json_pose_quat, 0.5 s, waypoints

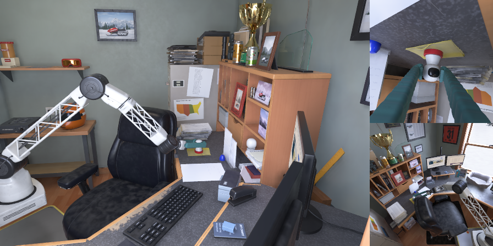R 1039 -680 78, 94 8 -33, -9 100 0, 52. Camera -300 -1560 771, 76 57 -32, 60 -80 1
{"arm": {"position": [1.039, -0.680, 0.078], "rotation": [0.579, -0.035, 0.814, 0.027], "gripper": 0.052}}

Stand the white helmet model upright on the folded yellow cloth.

{"arm": {"gripper": 0.078}}
